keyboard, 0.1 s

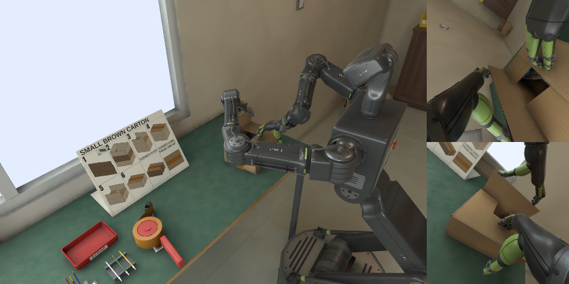R 209 832 1135, -9 99 7, -78 -11 62, 96, tips 15 -12 123, 21 105 124, 3 111 125, -12 106 122, -28 104 102. L 58 762 1235, -29 92 25, -63 2 -78, 96, tips 14 36 106, 18 -133 105, 4 -131 108, -12 -130 104, -31 -125 83. Base. Camera 942, -4 58 81, 100 6 0

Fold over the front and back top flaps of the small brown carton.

R> x7 middle 1 -1 1 L> d7 f2 s5 l1 thumb 0 1 0 index 1 1 0
